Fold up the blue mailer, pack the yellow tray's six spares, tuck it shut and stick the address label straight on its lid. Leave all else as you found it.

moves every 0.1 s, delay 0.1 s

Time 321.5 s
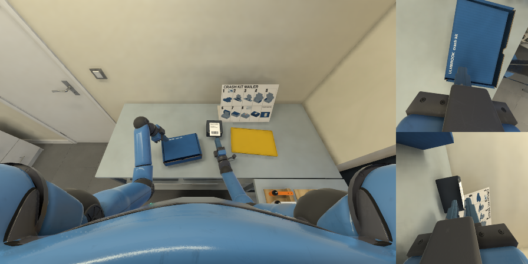C558 R534711361482500598500400500020e553656245 L450696352537593508522500402000e442653269 E500558

hold
L500500500
hold
L500500499
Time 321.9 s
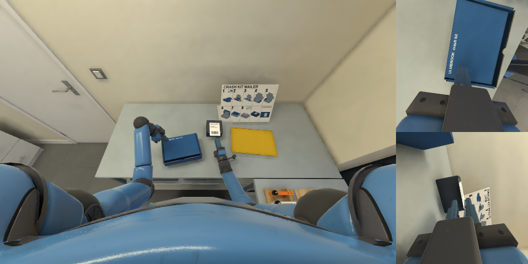C558 R534711361482500598500400500020e553656245 L450696352537593508522500402000e442653268 E500558

hold
R500499500
hold
hold
R500500504
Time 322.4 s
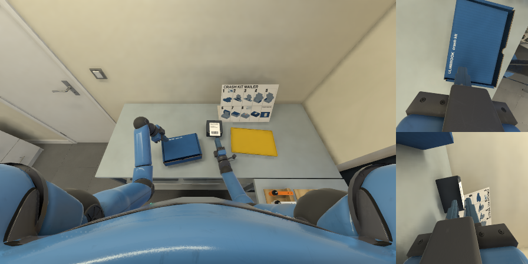C558 R534710361482500598500400500020e553656245 L450696351537593508522500402000e442653269 E500558

R499499508
R498499512
R497500515
R496499517
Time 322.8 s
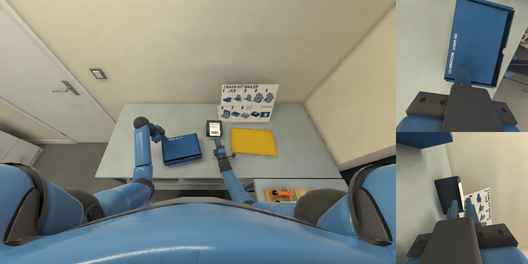C558 R533710365482500598500400500020e552656250 L450696351537593508522500402000e442653268 E500558

R496499516
R497499513
R498499510
hold
